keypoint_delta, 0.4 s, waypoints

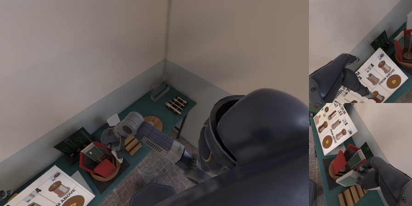R -196 630 226, 0 100 0, -100 0 8, 5, tips 15 36 125, 25 55 126, 6 57 125, -10 43 56, -22 41 51. L -470 542 -21, 0 100 0, 57 0 -82, 96, tips 15 12 123, 21 -106 124, 4 -106 125, -13 -107 122, -28 -104 102. Base. Camera 886, 0 79 61, 100 0 0

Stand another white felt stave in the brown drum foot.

R499499404492501512506501491t502513496i498492497m500494497r500500500l501499501 L500500500 B500500500
